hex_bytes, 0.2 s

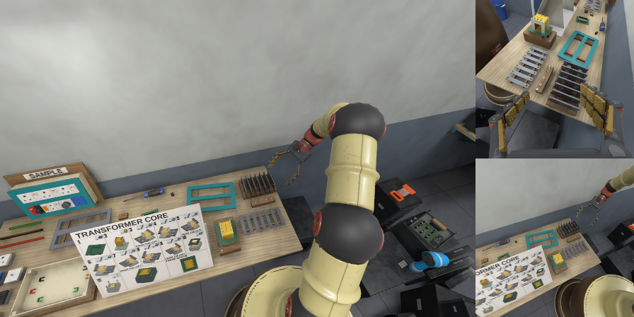R 196 769 569, -58 76 -31, -60 -14 78, 110. Base. Camera 1669, 0 75 66, 100 0 0

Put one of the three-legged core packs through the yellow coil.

76483181477194F8762A0800800800
